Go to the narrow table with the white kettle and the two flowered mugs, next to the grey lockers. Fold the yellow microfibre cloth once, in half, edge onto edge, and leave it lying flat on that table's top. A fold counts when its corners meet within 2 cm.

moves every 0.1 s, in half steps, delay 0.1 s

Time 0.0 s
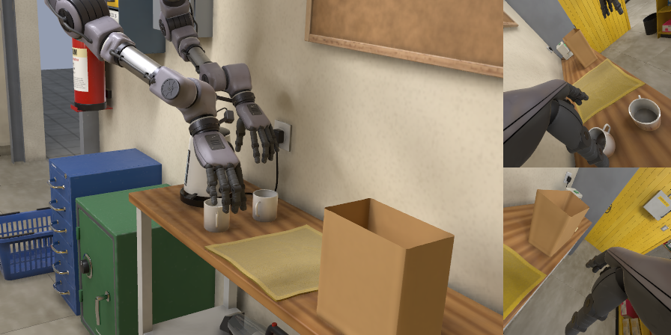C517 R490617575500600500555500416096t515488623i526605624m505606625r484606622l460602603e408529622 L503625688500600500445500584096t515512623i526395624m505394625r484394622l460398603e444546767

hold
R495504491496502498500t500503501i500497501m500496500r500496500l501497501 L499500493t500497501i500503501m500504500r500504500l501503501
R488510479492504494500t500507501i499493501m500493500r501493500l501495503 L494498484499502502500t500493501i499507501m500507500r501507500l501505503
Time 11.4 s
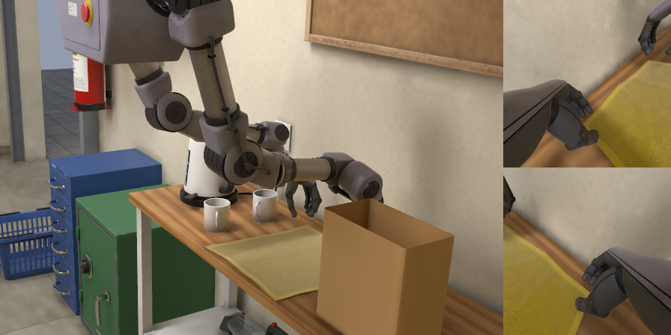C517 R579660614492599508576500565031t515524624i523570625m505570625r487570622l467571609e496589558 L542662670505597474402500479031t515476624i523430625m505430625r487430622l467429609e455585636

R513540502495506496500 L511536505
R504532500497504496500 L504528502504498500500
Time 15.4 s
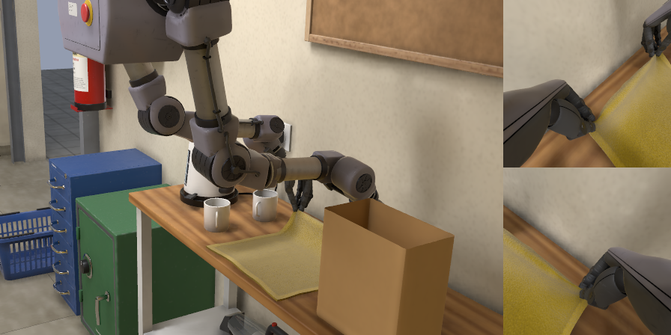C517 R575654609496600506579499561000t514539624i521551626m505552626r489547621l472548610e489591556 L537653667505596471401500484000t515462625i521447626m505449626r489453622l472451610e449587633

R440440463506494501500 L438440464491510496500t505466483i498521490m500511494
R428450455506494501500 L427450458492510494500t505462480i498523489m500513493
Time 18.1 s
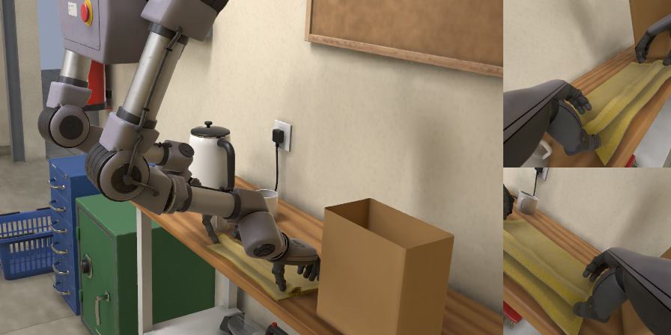C517 R530666582509596528571474566052t515513624i524580625m505580625r487577622l465579610e445587523 L491666640529593477405525483051t515487624i523421626m505420625r487423622l465421610e399589605

hold
hold
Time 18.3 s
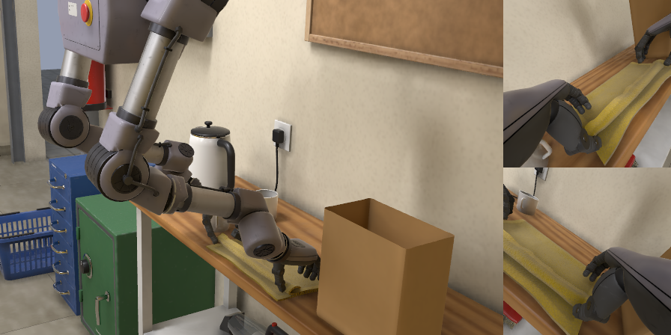C517 R530666582509596528571474566052t515513624i523580625m505580625r486580622l465581610e445587522 L491666640529593477405525483053t515487624i524420625m505420625r486420622l465420610e399589605

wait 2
R498500499 L498500499
R488498492500498500500 L490498493498502499500
R476496484502498501500 L478494485496504498500
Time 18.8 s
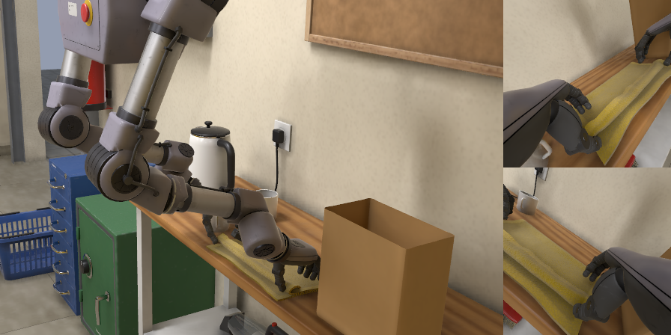C517 R529666582509596528571474566052t515513624i523580625m505580625r486581622l465581610e445587522 L491666640529593477405526483053t515487624i524420625m505420625r486420622l465420610e399588605

R465492477501496503500 L464492478496506498500
R459486474501496503500 L457486475496508498500
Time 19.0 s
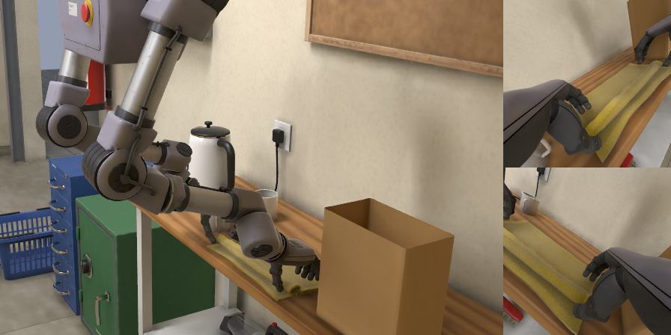C517 R527666580509595528570474566052t515513624i523580625m505580625r486581622l465581610e443586521 L489665638529592475405526484053t515487624i524420625m505420625r486420622l465420610e397588604

R456474472503494504500 L453474473494510499500
R454460471504494502500 L453460473494512499500
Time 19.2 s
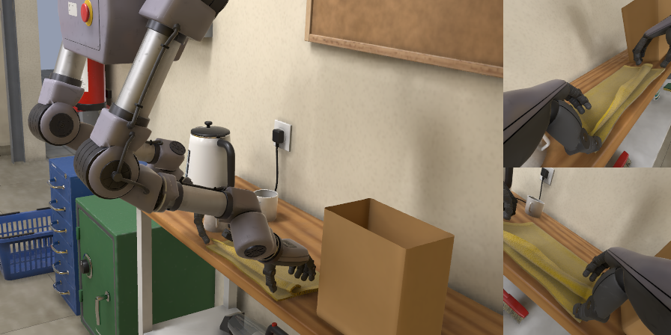C517 R523664578508595529570474567052t515513624i523580625m505580625r486581622l465581610e440584518 L485664636529592473404526486053t515487624i524420625m505420625r486420622l465420610e393587603

R460438472504494502500 L459440474491512500500
R466424477503494504500 L467424480491512500500
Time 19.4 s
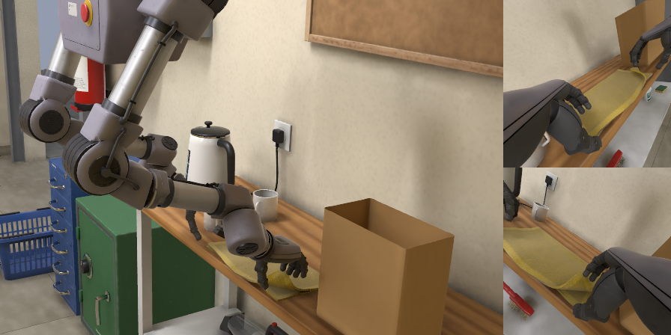C517 R518660575506595530568474568052t515513624i523580625m505580625r486581622l465581610e436581514 L480660633528591470404526490053t515487624i524420625m505420625r486420622l465420610e388584602

R478418485503494504500 L479418488494510499500
R488428492 L489428495496508500500
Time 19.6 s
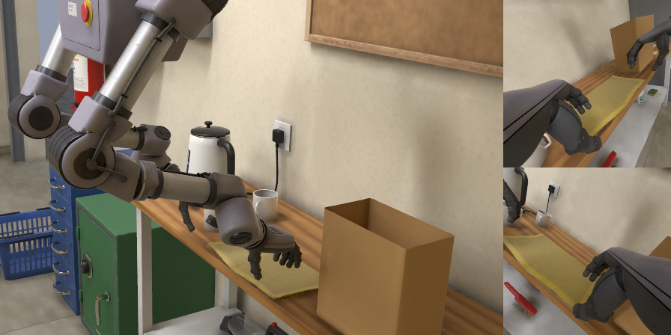C517 R514652572505595531567474569052t515513624i523580625m505580625r486581622l465581610e432576510 L476652630527590466404526493053t515487624i524420625m505420625r486420622l465420610e383582601

R495440497502496501500 L495440497496506500500
R498456499 L496456498
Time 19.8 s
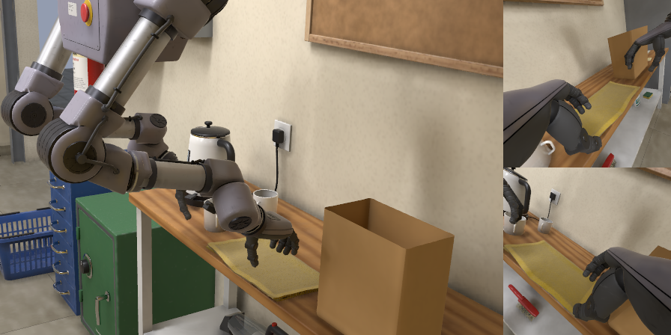C517 R513644571504595531566474570052t515513624i523580625m505580625r486581622l465581610e429574507 L475644630526590465404526495053t515487624i524420625m505420625r486420622l465420610e381580599

R500476500 L500476500498502499500
L503492499
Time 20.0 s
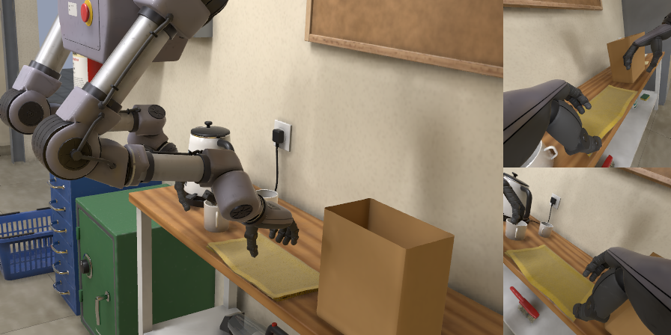C517 R513639571503595532565474571052t515513624i523580625m505580625r486581622l465581610e428572506 L474640629525590463403525496053t515487624i524420625m505420625r486420622l465420610e380579599

hold
hold
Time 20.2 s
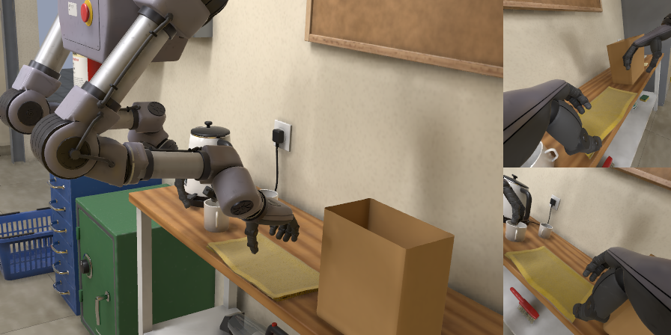C517 R513638571503595532565474571052t515513624i523580625m505580625r486581622l465581610e427572506 L474638629525589463403526497053t515487624i524420625m505420625r486420622l465420610e380579599

hold
hold
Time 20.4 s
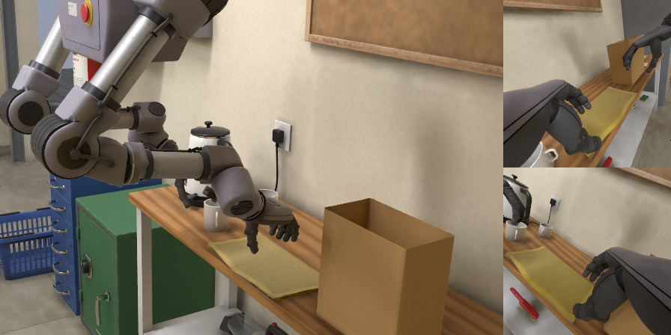C517 R513639571503595532565474571052t515513624i523580625m505580625r486581622l465581610e427572506 L474638629525589463403526497053t515487624i524420625m505420625r486420622l465420610e380579599

hold
hold
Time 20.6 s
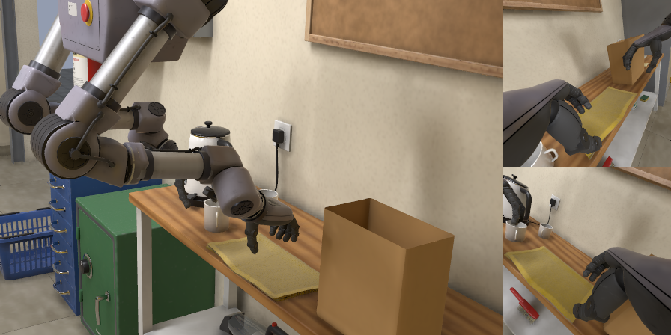C517 R513639571503595532565474571052t515513624i523580625m505580625r486581622l465581610e427572506 L474639629525589463403526497053t515487624i524420625m505420625r486420622l465420610e380580599

hold
hold
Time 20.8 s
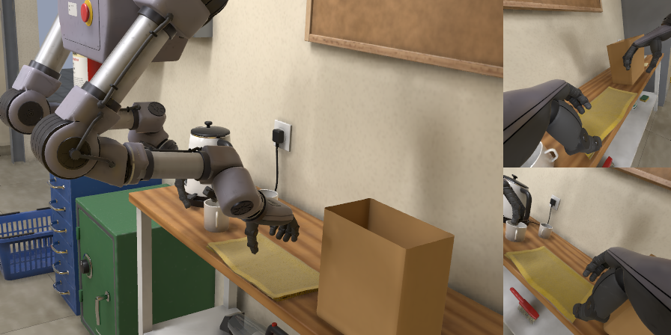C517 R513639571503595532565474571052t515513624i523580625m505580625r486581622l465581610e428572506 L474639629525589463403526497053t515487624i524420625m505420625r486420622l465420610e380580599

hold
hold
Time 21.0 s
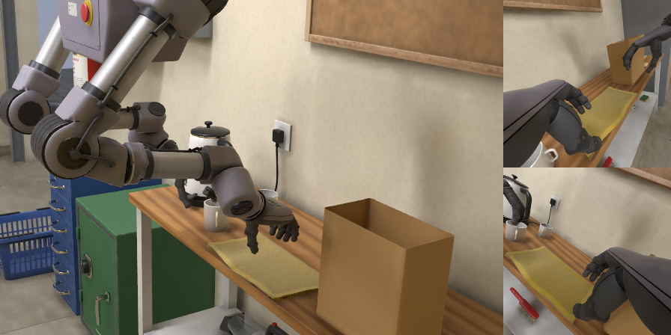C517 R513639571503595532565474571052t515513624i523580625m505580625r486581622l465581610e428572506 L474639629525589463403526497053t515487624i524420625m505420625r486420622l465420610e380580599

done
